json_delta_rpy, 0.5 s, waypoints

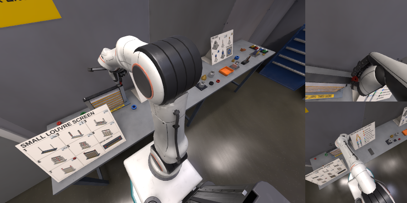R 638 -18 233, 0 1 -100, 91 -42 0, 17, tips 22 48 176, 34 83 178, 9 90 177, -14 61 79, -31 60 72. Base. Head -34 52. Camera 4 115 778, 51 -34 -79, -56 -83 0

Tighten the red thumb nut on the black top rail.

{"arm": {"position": {"x": 2.6, "y": -1.6, "z": -2.0}, "rotation": {"roll": -0.7, "pitch": -0.3, "yaw": -33.2}, "grip": 0.01, "thumb": {"thumb_x": 0.1, "thumb_y": 15.4, "thumb_z": -4.4}, "index": {"index_x": -1.9, "index_y": -8.7, "index_z": -2.9}, "middle": {"middle_x": 0.2, "middle_y": -7.3, "middle_z": -2.8}, "ring": {"ring_x": -0.2, "ring_y": 0.4, "ring_z": -0.3}, "little": {"little_x": 0.5, "little_y": 0.0, "little_z": 0.0}}, "base": {"forward": 0.0, "left": 0.1, "turn_left": 0.0}}
